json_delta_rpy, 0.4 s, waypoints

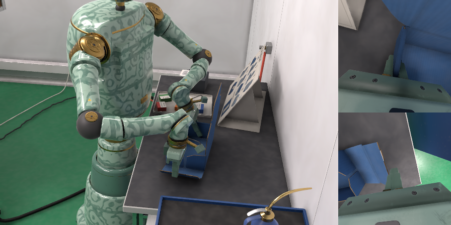R 439 -310 945, -1 -5 -100, 20 -98 5, 0. L 382 74 876, 49 9 -87, 21 -98 2, 9. Base. Camera 919 -1425 1912, -36 78 -51, 90 43 3

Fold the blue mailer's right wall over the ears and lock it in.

{"right": {"position": {"x": -7.1, "y": 36.5, "z": -36.3}, "rotation": {"roll": 16.3, "pitch": 2.6, "yaw": 0.0}, "grip": 0.14}, "left": {"position": {"x": 0.1, "y": 0.8, "z": -5.3}, "rotation": {"roll": -0.2, "pitch": 0.2, "yaw": -0.4}, "grip": 0.00}, "base": {"forward": 0.0, "left": -0.1, "turn_left": 0.0}}
